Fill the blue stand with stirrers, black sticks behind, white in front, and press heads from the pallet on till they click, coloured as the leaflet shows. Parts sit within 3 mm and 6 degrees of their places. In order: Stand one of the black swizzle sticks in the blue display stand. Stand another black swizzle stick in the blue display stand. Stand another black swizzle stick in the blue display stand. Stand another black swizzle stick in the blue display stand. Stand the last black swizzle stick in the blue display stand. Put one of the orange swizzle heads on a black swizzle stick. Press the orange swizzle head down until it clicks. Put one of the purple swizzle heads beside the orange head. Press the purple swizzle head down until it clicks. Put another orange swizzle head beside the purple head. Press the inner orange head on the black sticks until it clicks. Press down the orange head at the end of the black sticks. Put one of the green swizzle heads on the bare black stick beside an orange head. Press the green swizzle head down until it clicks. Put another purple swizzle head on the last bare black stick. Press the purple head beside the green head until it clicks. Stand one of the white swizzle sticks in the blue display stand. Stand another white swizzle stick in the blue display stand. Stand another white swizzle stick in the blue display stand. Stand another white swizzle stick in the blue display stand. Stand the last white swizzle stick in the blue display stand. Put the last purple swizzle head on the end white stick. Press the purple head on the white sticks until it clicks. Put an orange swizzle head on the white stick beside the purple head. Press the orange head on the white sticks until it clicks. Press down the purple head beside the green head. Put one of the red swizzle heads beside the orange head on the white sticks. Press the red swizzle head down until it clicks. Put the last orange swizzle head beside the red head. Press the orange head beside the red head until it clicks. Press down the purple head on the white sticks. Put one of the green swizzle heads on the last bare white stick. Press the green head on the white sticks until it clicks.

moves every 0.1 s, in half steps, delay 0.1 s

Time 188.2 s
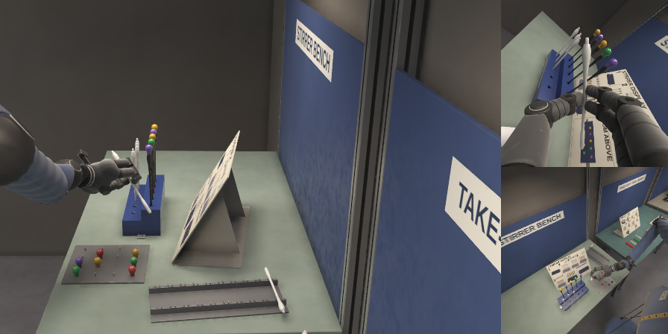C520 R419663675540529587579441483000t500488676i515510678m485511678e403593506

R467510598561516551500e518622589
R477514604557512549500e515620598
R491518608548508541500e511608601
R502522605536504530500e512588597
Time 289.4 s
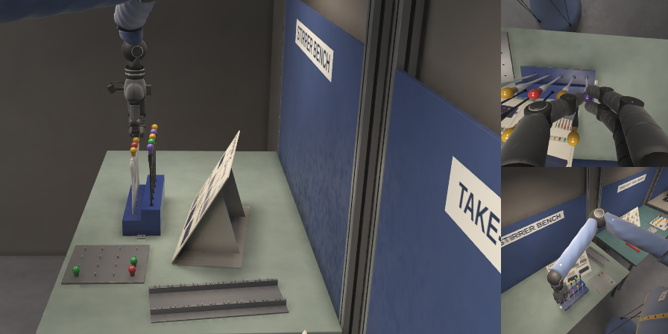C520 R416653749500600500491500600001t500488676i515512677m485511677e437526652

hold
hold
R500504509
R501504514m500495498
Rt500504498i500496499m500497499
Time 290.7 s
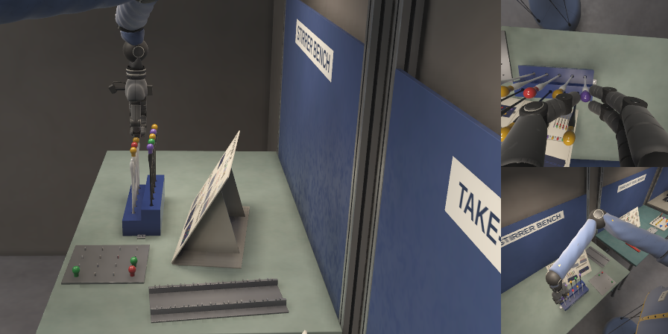C520 R416653750500600500491500600014t500481677i515517678m485518678e437526653

R495452493t500497500i500503500m500503500e499472490
R492436470t500497500m500503500e505454464
R488428440i500502500
R485442406
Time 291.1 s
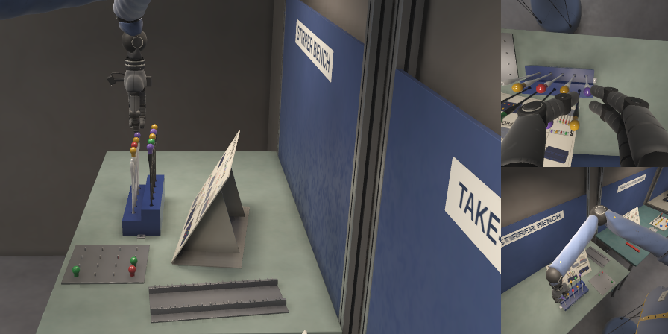C520 R415643746500600500491500600020t500478677i515520678m485520678e438517645

R481460381
R478484370e525488388
R478502365e522496388
R476520369e520510392
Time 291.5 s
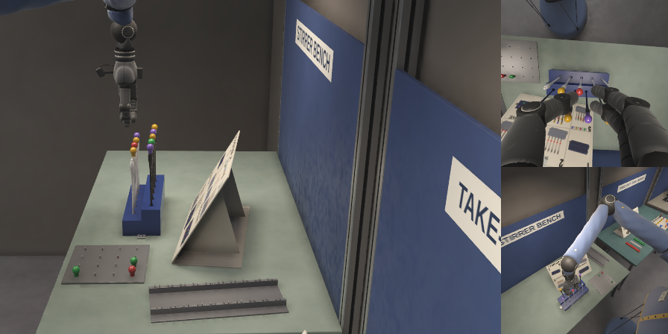C520 R411636721501600501491499600021t500478677i515521678m485521678e443513622

R476528369e517518390
R476538373e514526395
R478544372e511532391
R478550377e509538392
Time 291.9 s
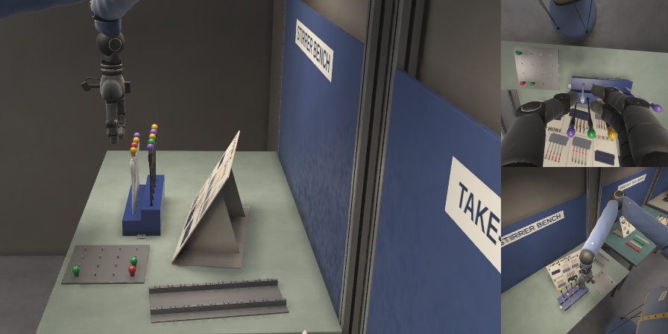C520 R407643694500600501491499600021t500478677i515521678m485521678e446517600

R478554377e504544392
R479558380e500548392
R479562384e495554396
R479566384e490558393
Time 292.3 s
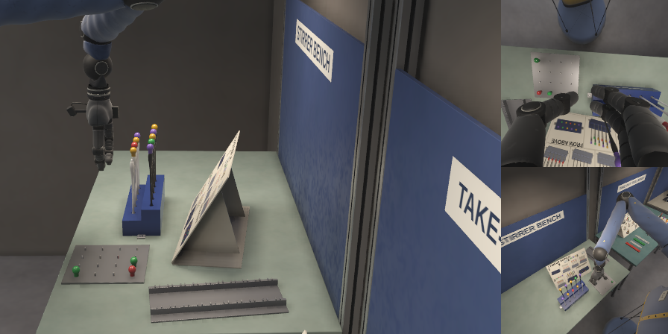C520 R403655668500600500491500600021t500478677i515521678m485521678e446527578

R479568387e485560385
R481572392e479562384
R480578394e472570385
R481584397e464572385
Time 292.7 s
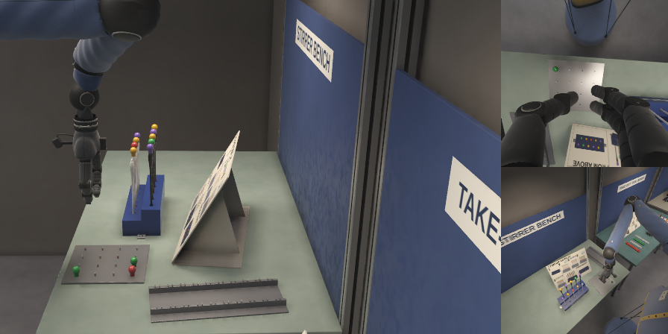C520 R399670644500600500491500600021t500478677i515521678m485521678e441540555

R483588405
R486590420e461568411
R489586438e464564431
R492572466e472562445
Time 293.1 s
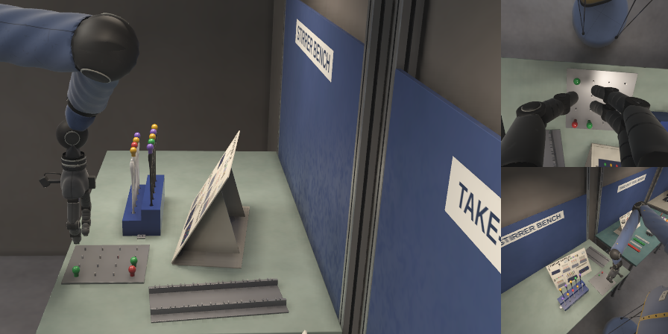C520 R396690625500600500491500600021t500478677i515521678m485521678e435554538

R494554483e474560457
R496530495e480542470
Re487518479
hold
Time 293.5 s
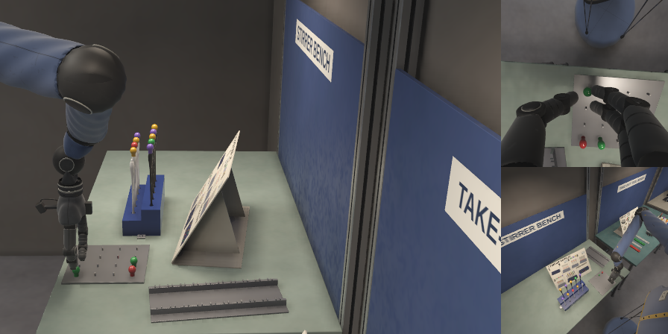C520 R396700622500600500491500600021t500478677i515521678m485521678e432563534

hold
hold
R497512505e491522488
R495528509e487544486
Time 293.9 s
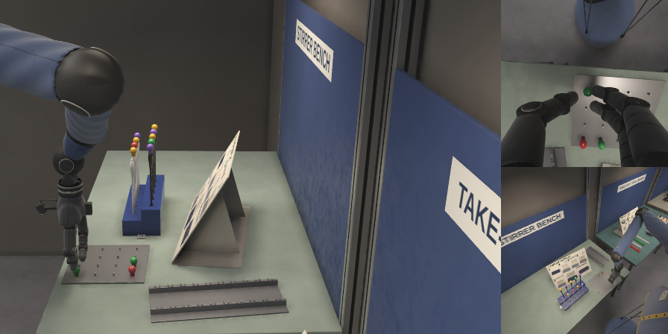C520 R396700622500600500491500600021t500478677i515521678m485521678e431565533

R494530506e488540489
R498522503
R499512502
R497506501t500505500i500495500m500496500
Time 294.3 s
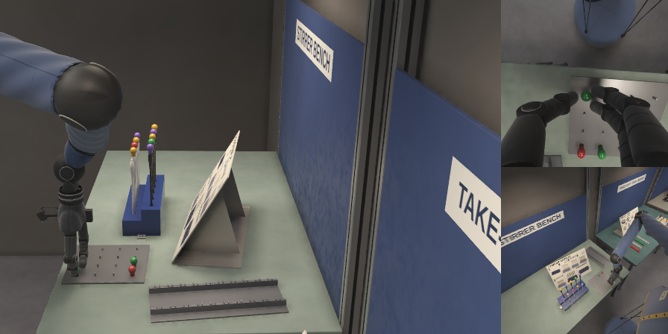C520 R396706623500600500491500600021t500478677i515521678m485521678e430571534

Ri500494500m500495500
Rt500505500i500494500m500495500
R496498502t500505500i500494500m500495500
Rt500505500i500494500m500495500
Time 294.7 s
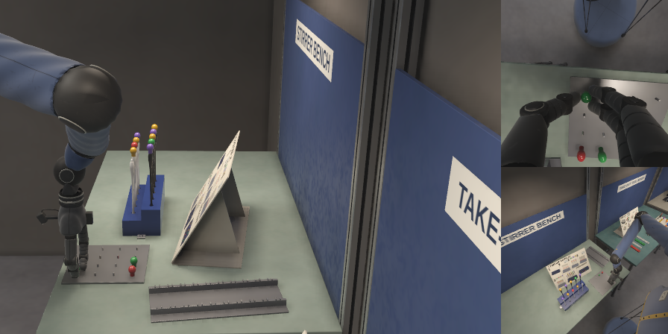C520 R396707623500600500491500600011t500483677i515515679m485516678e430571533

Rt500500499i500499500m500495500
R497498501t500503498i500497498m500498499
Rt500504498
hold
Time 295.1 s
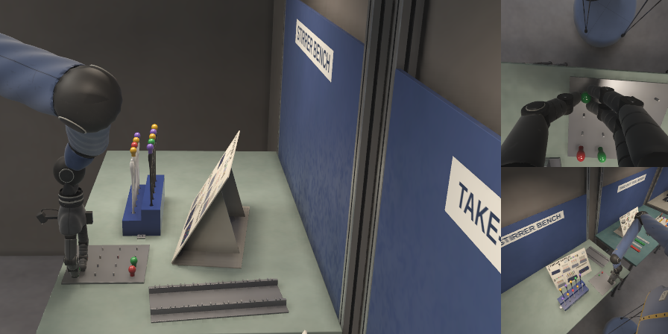C520 R395707623500600500491500600008t500483677i515513678m485514679e430571533

R497494501
R497488501
R499472502
R498452503
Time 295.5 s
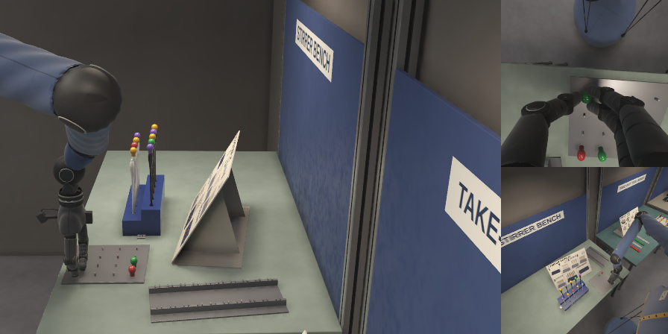C520 R396705622500600500491500600008t500484677i515513678m485515678e430570533

R501426514e505456499
R506408529e515442513
R512396551e527436534
R519392568e533434556
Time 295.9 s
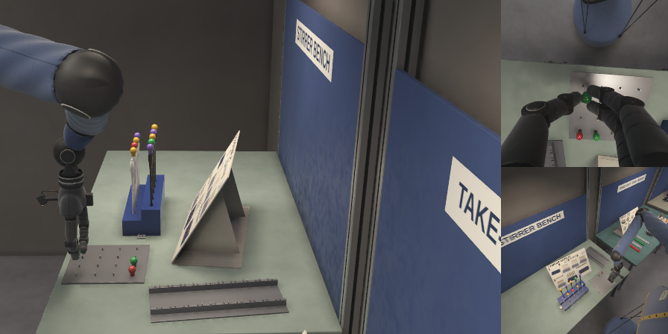C520 R397689626500600501491499600008t500484677i515513678m485515678e433559536

R525394581
R528398588
R528406592e530432577
R530410596e526430579
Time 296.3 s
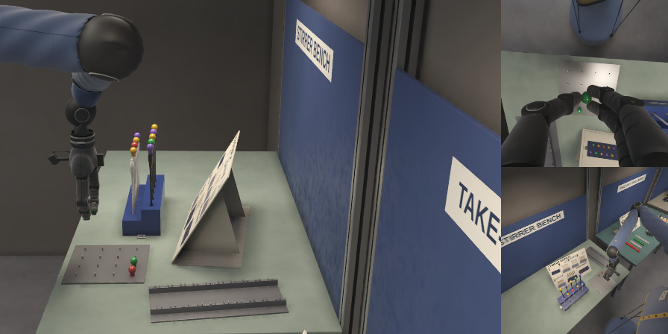C520 R402668643500600500491500600008t500484676i515513678m485515678e441545553

R532416601e522436582
R533420607e519442584
R534430609e515454587
R536440615e512450588
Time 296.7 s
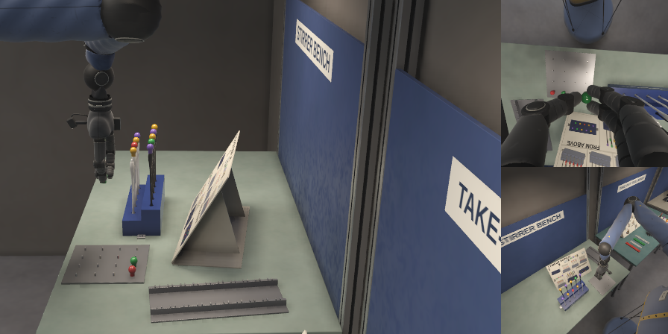C520 R410651664500600500491500600008t500484676i515513678m485515678e445532572

R534454621e504416606
R536468622e496404615
R534488614m500497498e497448602
R528508599e501498586
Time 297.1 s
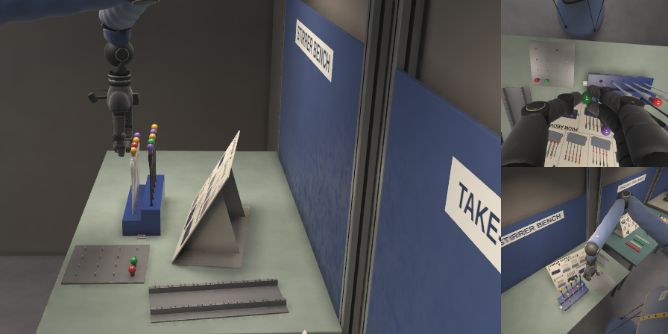C520 R418643688500600499491501600008t500484676i515513678m485515678e445516597

R521526572e506524559
R514530545e505524535
R505520519e504520514
hold
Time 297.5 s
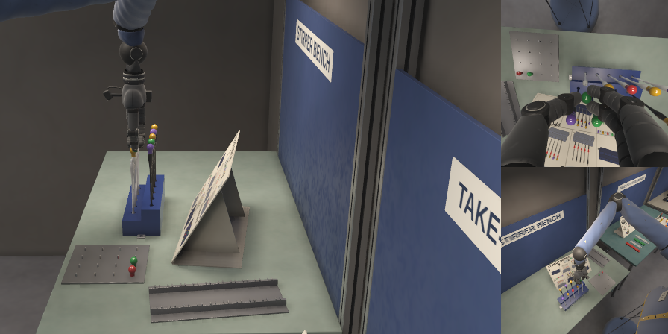C520 R423648702500600499491501600008t500484677i515513678m485514677e446519607

R495498501
hold
hold
hold
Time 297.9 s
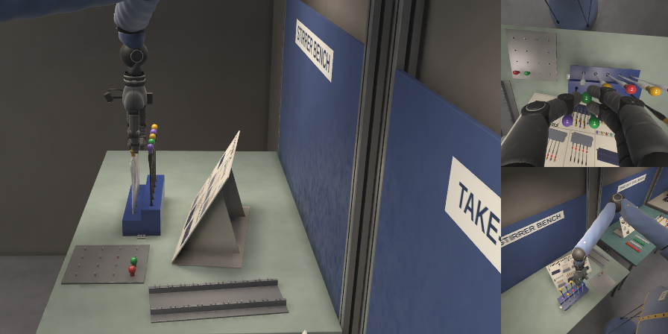C520 R423648703500600500491500600008t500484677i515513678m485514677e446520607

hold
R497500501
hold
R497498501
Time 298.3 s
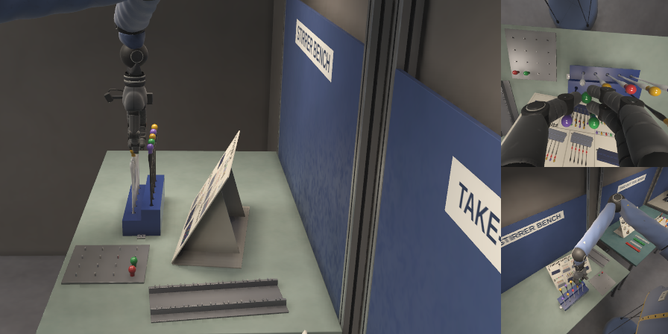C520 R423649703500600500491500600008t500484677i515513678m485514677e446520607

hold
hold
R483502493
R472508484
R476510486
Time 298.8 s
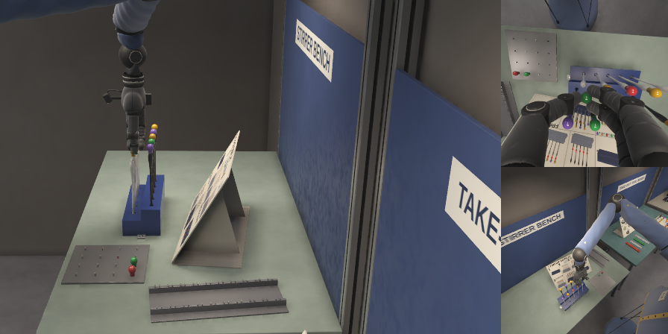C520 R421650701500600500491500600008t500484677i515513678m485514677e446521606

R488508493
R496508500
R501510503
R501508503
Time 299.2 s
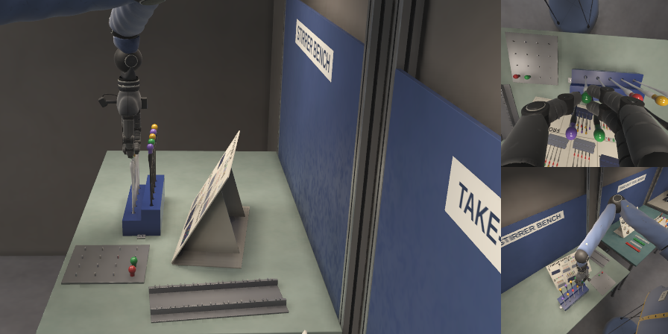C520 R420652700500600500491500600008t500484677i515513678m485514677e447523606

R499506502
hold
Ri500498500m500498500
R497498501
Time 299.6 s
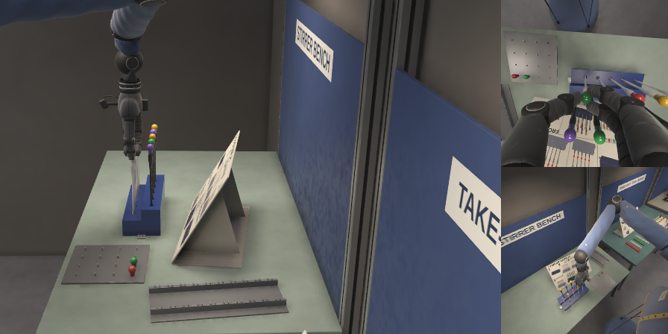C520 R420653700500600500491500600008t500484676i515513678m485514677e447523606

R498496503
R497494510
R495494513
hold
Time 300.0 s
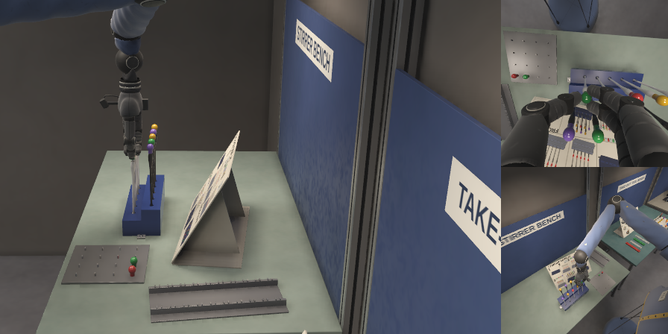C520 R420652701500600500491500600008t500484676i515514679m485515678e447523608

R497498505
hold
R497498501
hold
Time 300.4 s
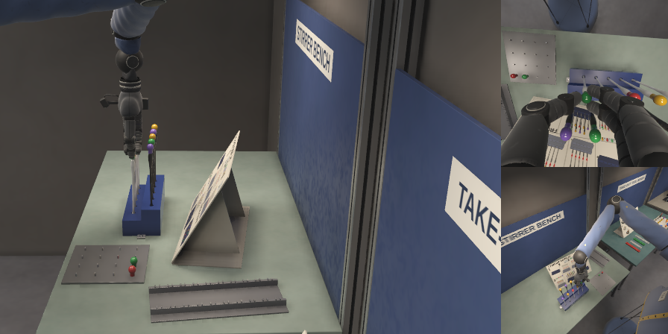C520 R420652702500600500491500600008t500484676i515514679m485515678e447523608

hold
hold
R496496502
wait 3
R498498496
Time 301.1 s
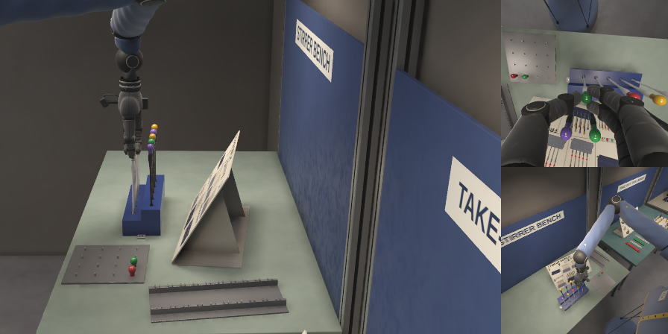C520 R420652702500600500491500600008t500484676i515514679m485515678e447523608

R498498492
R497498489e501496487
R497496489
hold
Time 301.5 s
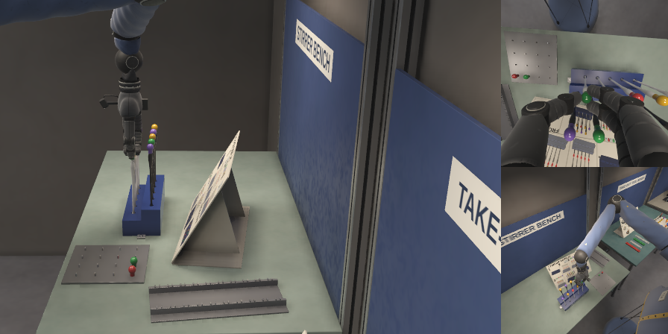C520 R420652700500600500491500600008t500484676i515514679m485515678e447522606

hold
hold
R499502502t500506498i500495498m500496499
R499504502t500509497i500492497m500493498
R495502504t500510496m500493497
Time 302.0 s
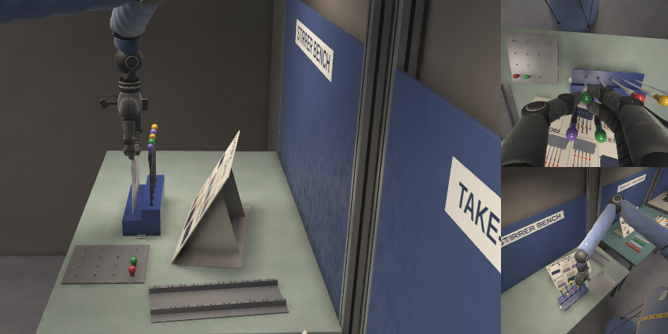C520 R420653700500600500491500600007t500485676i515513678m485514678e447523606

R493500508t500507497i500495498m500495498
Rt500502499i500499499m500498499
Rt500498500i500502500m500501500
Rt500497500i500504500m500502500
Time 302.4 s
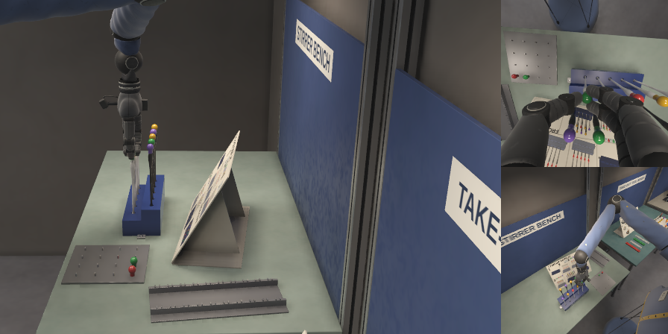C520 R420653701500600500491500600006t500485676i515512678m485515678e447523607

Rt500496500i500505501m500504500
hold
Rt500498500
Ri500503500
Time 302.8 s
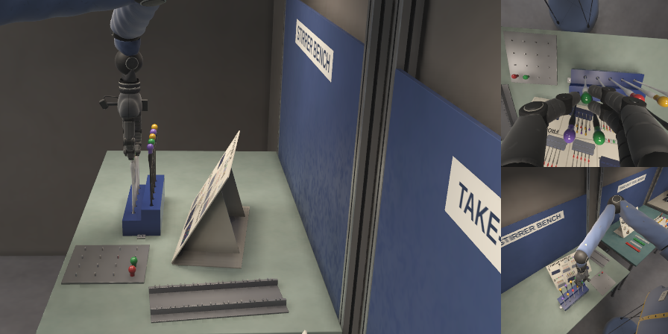C520 R420653700500600500491500600015t500481676i515517678m485518678e447523607

R495496501i500502500
R496490500
R497486501
hold
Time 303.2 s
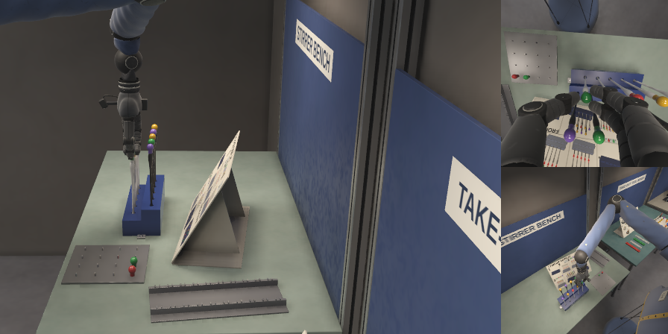C520 R420652700500600500491500600016t500480676i515519678m485519678e447522607

hold
Rt500503500i500495499m500496500
Rt500504500i500494499m500495500
Rt500504500i500494500
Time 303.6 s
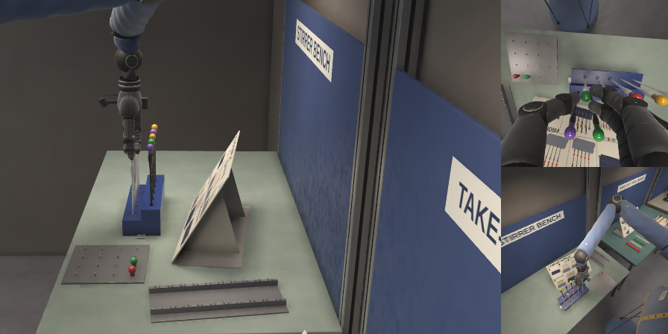C520 R420651700500600500491500600011t500482676i515515678m485516678e446522607

Rt500504500i500495500m500495500
Rt500504500i500496500m500495500
Rt500499500i500495500m500499500
Rt500501499i500499499m500498499
